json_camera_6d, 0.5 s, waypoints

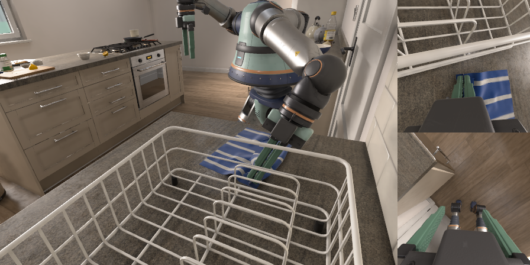R -39 -318 909, 5 88 47, -30 -43 85, 80. L 118 90 469, -43 83 35, -74 -55 39, 2. Camera 1236, -5 -88 -47
{"right": {"position": [-0.039, -0.318, 0.909], "rotation": [-0.951, 0.187, -0.245, -0.303, -0.433, 0.849], "gripper": 0.080}, "left": {"position": [0.118, 0.090, 0.469], "rotation": [-0.515, 0.086, -0.853, -0.739, -0.548, 0.391], "gripper": 0.002}}

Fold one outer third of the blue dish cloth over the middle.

{"right": {"position": [-0.039, -0.318, 0.909], "rotation": [-0.951, 0.187, -0.244, -0.303, -0.432, 0.849], "gripper": 0.080}, "left": {"position": [0.121, 0.091, 0.467], "rotation": [-0.522, 0.100, -0.847, -0.781, -0.454, 0.428], "gripper": 0.000}}
